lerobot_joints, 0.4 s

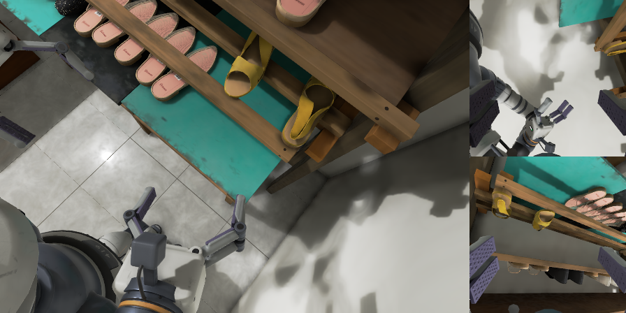R joints 152 53 111 130 103 85 53, 305 -111 349, 75 35 -56, -50 85 -15, 120. L joints 154 65 89 108 -27 -76 141, 273 129 354, 8 -79 -60, 98 -5 19, 120. Torso joints 421. Camera 296 -158 726, 24 11 -96, 64 -76 7
{"right_j1.pos": 151.9, "right_j2.pos": 53.2, "right_j3.pos": 111.2, "right_j4.pos": 130.1, "right_j5.pos": 103.3, "right_j6.pos": 85.1, "right_j7.pos": 53.2, "right_grip.pos": 100, "left_j1.pos": 154.4, "left_j2.pos": 65.2, "left_j3.pos": 88.7, "left_j4.pos": 107.9, "left_j5.pos": -27.0, "left_j6.pos": -76.2, "left_j7.pos": 140.8, "left_grip.pos": 100, "t1.pos": 421.0}

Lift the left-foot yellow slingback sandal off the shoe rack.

{"right_j1.pos": 139.2, "right_j2.pos": 55.5, "right_j3.pos": 102.9, "right_j4.pos": 134.9, "right_j5.pos": 73.6, "right_j6.pos": 69.7, "right_j7.pos": 43.0, "right_grip.pos": 100, "left_j1.pos": 149.7, "left_j2.pos": 64.8, "left_j3.pos": 90.4, "left_j4.pos": 106.8, "left_j5.pos": -28.7, "left_j6.pos": -75.3, "left_j7.pos": 120.2, "left_grip.pos": 100, "t1.pos": 421.9}
